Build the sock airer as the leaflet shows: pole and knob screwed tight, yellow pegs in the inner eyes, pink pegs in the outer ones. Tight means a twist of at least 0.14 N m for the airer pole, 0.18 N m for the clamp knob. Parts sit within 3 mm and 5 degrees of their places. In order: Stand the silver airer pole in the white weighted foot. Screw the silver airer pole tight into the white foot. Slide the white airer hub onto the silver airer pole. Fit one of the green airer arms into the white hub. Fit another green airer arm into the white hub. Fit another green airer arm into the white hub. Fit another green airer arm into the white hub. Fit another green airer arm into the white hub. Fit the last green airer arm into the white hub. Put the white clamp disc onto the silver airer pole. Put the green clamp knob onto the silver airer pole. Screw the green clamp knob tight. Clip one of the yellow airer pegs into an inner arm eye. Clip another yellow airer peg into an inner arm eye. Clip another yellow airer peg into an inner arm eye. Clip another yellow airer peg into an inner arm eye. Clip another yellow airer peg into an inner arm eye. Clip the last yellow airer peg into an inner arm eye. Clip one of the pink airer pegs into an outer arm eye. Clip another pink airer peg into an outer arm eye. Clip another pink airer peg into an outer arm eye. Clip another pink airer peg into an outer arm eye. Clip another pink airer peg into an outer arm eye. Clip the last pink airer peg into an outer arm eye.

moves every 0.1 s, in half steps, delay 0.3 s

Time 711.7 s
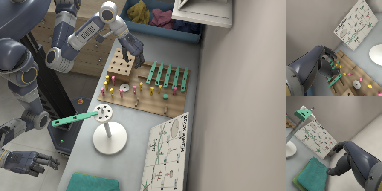C559 R414711298556581483582443500070t515504625i524589626m506589625r490540566l479539560e379734358 L492690408499600500413499550035t515478624i524429626m507429626r490460566l479461560e414684403

L531570562500488500500
L533570563500488500500
L534568565501488498500
L531566564501490498500
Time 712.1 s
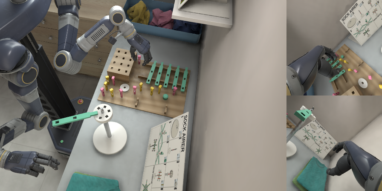C559 R414711298556581483582443500070t515504625i524589626m506589625r490540566l479539560e378734358 L500703422499600500409499541035t515478624i524429626m507429626r490460566l479461560e420691406

L531566564500490500500
L533570563500490500500
L532572559500490500500
L529576558499492498500
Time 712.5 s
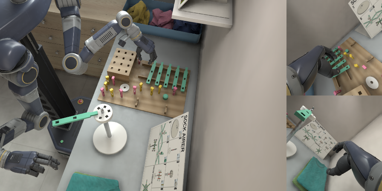C559 R414711298556581483582443500070t515504625i524589626m506589625r490540566l479539560e378734358 L508718435500600500406500533035t515478624i524429626m507429626r490460566l479461560e426700411

L526580555499494498500
L521584550e511530530
L517586543
L511580530
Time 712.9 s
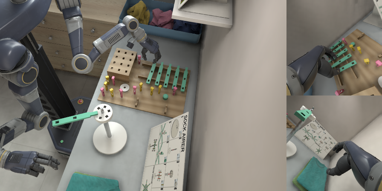C559 R414711298556581483582443500070t515504625i524589626m506589625r490540566l479539560e378734358 L515733448499600500404500526035t515478624i524429626m507429626r490460566l479461560e432707417

L508570521
L503554512
L502538506e495506506
L499522502
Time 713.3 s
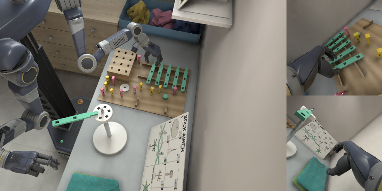C559 R414711298556581483582443500070t515504625i524589626m506589625r490540566l479539560e379734358 L519751457499600500403499525035t515478624i524429626m507429626r490460566l479461560e433714424

L500508500
hold
hold
hold
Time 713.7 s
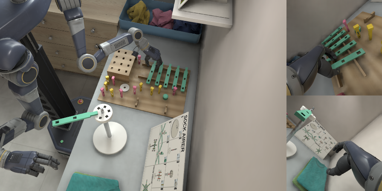C559 R414711298556581483582443500070t515504625i524589626m506589625r490540566l479539560e379734358 L520760459500600500403500525035t515478624i524429626m507429626r490460566l479461560e433716426

hold
hold
L498502501
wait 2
L499512502
L499522502
L499526502
L496526501
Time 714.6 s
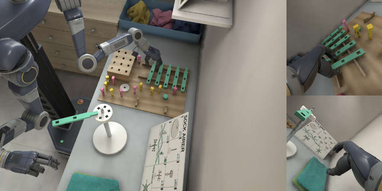C559 R414711298556581483582443500070t515504625i524589626m506589625r490540566l479539560e379734358 L520759459500600500403500525035t515478624i524429626m507429626r490460566l479461560e432716426

L498526501
L499524502
L499516502
hold
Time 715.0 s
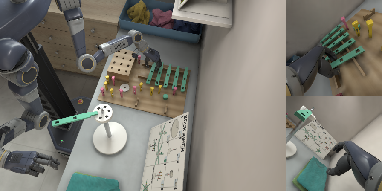C559 R414711298556581483582443500070t515504625i524589626m506589625r490540566l479539560e379734358 L519764459500600500403500525035t515478624i524429626m507429626r490460566l479461560e431717428

L500504500
hold
hold
hold
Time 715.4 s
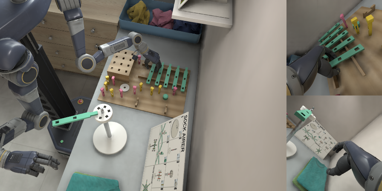C559 R414711298556581483582443500070t515504625i524589626m506589625r490540566l479539560e379734358 L519767459500600500403500525035t515478624i524429626m507429626r490460566l479461560e430718428

Lt500495500i500506500m500506500
hold
Lt500495500i500506500m500506500
Lt500496500i500506500m500506500
Lt499496500i500506500m500506500
Lt499496500i500506500m500506500
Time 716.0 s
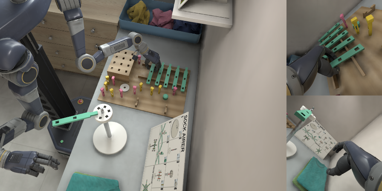C559 R414711298556581483582443500070t515504625i524589626m506589625r490540566l479539560e379734358 L519767459500600500403500525025t515474624i524434626m507434626r490460566l479461560e430718429

Lt500497499i499502499m500502499
Lt501488497i499505498m499505497r500499498l500499498
Lt502480493i498508496m499508495r500500497l501500497
Lt503477492i498510496m499510495r500500497l501500497
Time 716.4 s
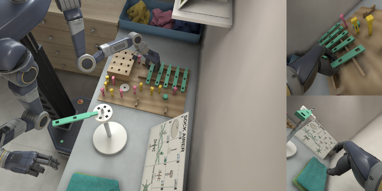C559 R414711298556581483582443500070t515504625i524589626m506589625r490540566l479539560e379734358 L519767459500600500403500525019t515473625i524439626m507439626r490460566l479461560e430718429

Li498511497r500500497l501499497
Lt502479493r500500497l501500498
Li499512496r500500497l500500498
Lm500510496r500500497l500500498
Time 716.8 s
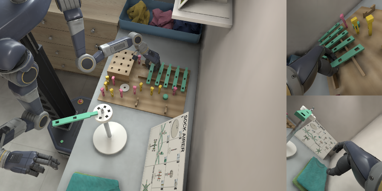C559 R414711298556581483582443500070t515504625i524589626m506589625r490540566l479539560e379734358 L519767459500600500403500525017t515470624i523438625m506439625r490460563l479461557e430718429

hold
Lr500499497l500499498
Le493512512
Le484522525
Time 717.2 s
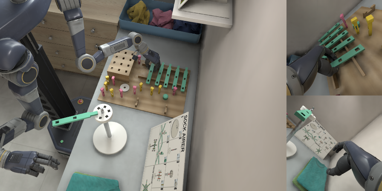C559 R414711298556581483582443500070t515504625i524589626m506589625r490540566l479539560e379734358 L519767459500600500403500525017t515470624i524439625m506439625r490460560l479460554e430718429

L499500502r500499498l500499499e484524530
L498490501
L500474500500500500500
L500452500r500498499l500499499
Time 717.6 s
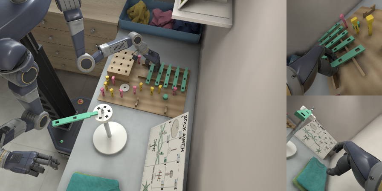C559 R414711298556581483582443500070t515504625i524589626m506589625r490540566l479539560e379734358 L519767459500600500403500525017t515470624i524439625m507439625r490459558l479459552e429721431

L501436502
L496422501
L493412496
L487408491e527470471
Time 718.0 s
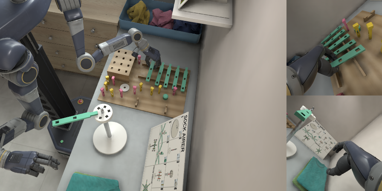C559 R414711298556581483582443500070t515504625i524589626m506589625r490540566l479539560e379734358 L519759459500600500403500525017t515470624i524439625m507439625r490457556l478458551e429721432

L483408484
L480412473
L475416464e507462467
L473420456e500452456
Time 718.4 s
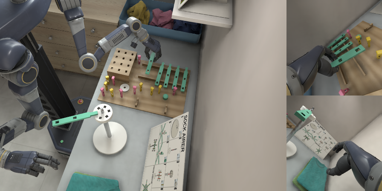C559 R414711298556581483582443500070t515504625i524589626m506589625r490540566l479539560e379734358 L518739458500600500403500525017t515470624i524439625m507439625r490457556l478458551e434716428

L471422452
L471422452
L474422453e497456468
L476424453
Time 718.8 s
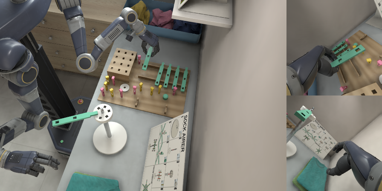C559 R414711298556581483582443500070t515504625i524589626m506589625r490540566l479539560e379734358 L512720449500600500403500525017t515470624i524439625m507439625r490457556l478458551e436708420

L476426453
L475428449e484446465
L473434443e469436459
L468448432500502500500
